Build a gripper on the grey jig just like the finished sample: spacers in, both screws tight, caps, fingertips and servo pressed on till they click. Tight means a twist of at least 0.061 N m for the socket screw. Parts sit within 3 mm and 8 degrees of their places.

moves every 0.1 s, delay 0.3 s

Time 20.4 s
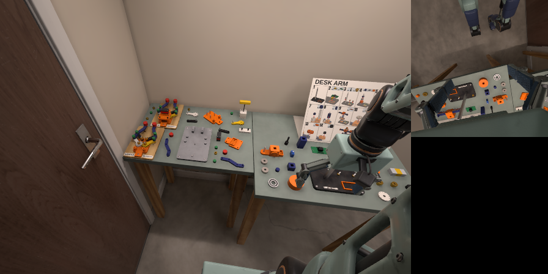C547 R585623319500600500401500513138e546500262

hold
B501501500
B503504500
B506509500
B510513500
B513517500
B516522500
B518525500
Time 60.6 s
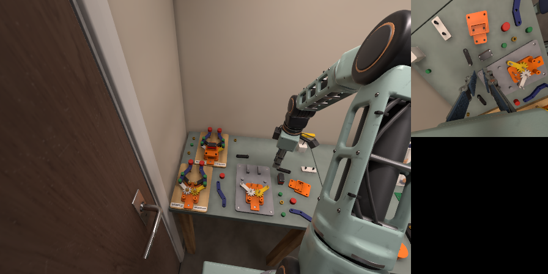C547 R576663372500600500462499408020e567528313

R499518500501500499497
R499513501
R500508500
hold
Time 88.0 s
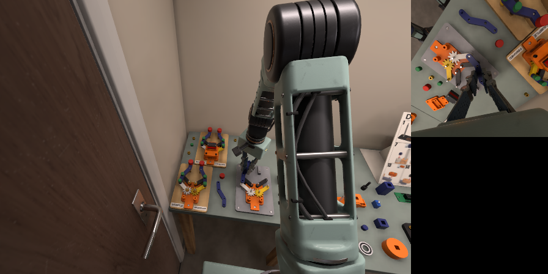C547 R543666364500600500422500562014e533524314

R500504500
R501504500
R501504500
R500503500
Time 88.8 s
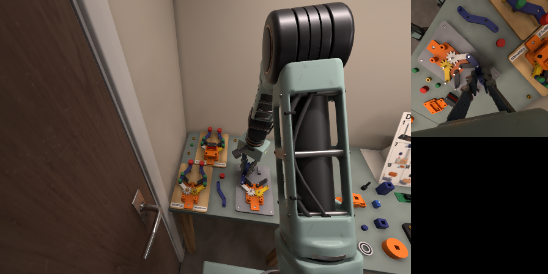C547 R543669364500600500422500562014e533526316

hold
R500501500
hold
hold
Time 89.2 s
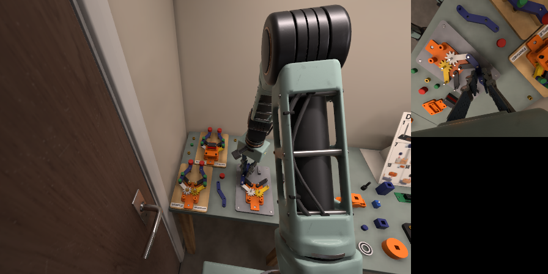C547 R543671364500600500422500562014e533527317

R500500500500500500514
R500500500500500500507
hold
hold
hold
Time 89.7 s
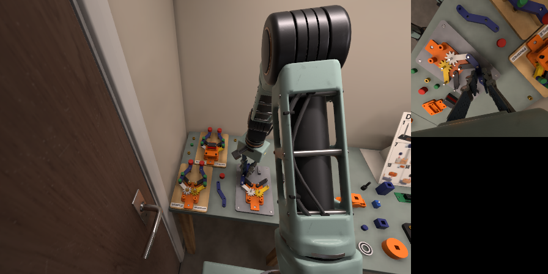C547 R543671364500600500422500562014e533527317

hold
R500494500
R500486500
R499479499500503500500
R497477497500506500500
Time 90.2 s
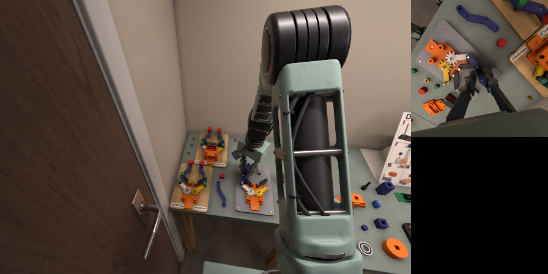C547 R543671364500600500422500562021e533527317

R495482496500511500500
R493488495499515500500
R492494495499517500500
R491498494500518500500
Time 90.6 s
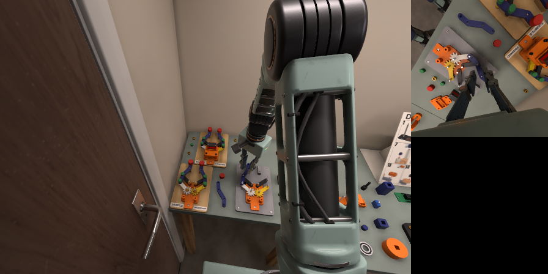C547 R542662364500600501426499567021e532522312

R491500493500518500500
R492501493500518500504
R492501494500517500500
R492501494500517500500
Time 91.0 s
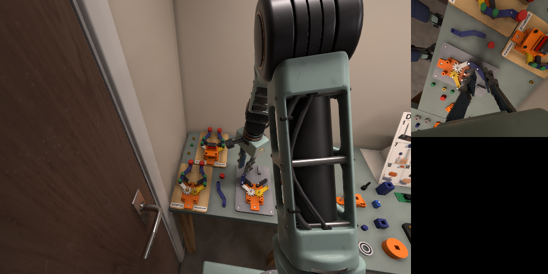C547 R539659361500600500445500584021e528520309

R492501494500517500497
R493501494500518500500
R492501494500518500500
R492501493500517500500
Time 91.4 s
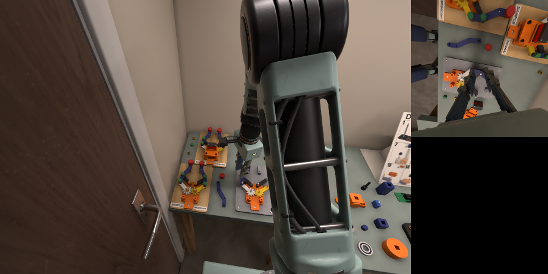C547 R535660358500600500469500595025e523519307

R492501494499517500500
R493500494499517500500
R491501494500518500500
R491501494500517500505
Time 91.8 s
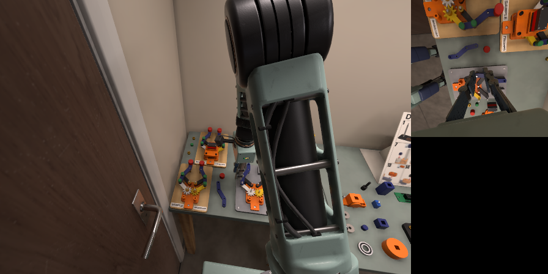C547 R532660355500600501496499600022e519519305

R492501494500517500500
R493501494500518500500
R492501493500517500497
R492501493500517500500
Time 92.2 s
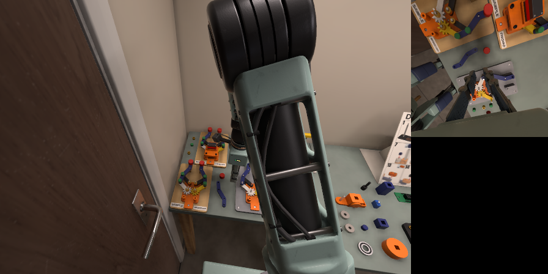C547 R528661353500600500522500598025e515519304

R492501494500517500500
R492500494500517500500
R491500494500518500500
R492501494500518500500
